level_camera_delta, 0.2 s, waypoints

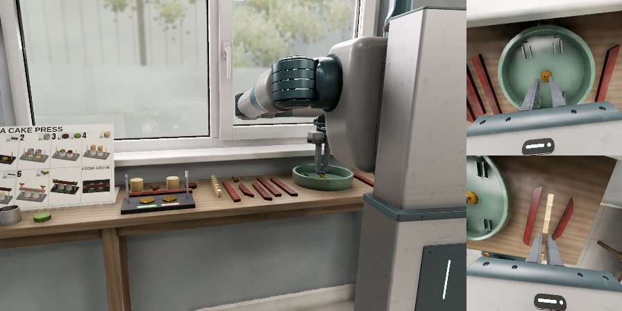R 627 312 1306, 0 100 0, 96 0 28, 11. L 377 344 1301, 0 100 0, 96 0 30, 25. Base. Camera 401, 0 21 98, 100 0 0

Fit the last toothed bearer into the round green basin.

R465491500500501500489 L450464489500500501500 B500500500
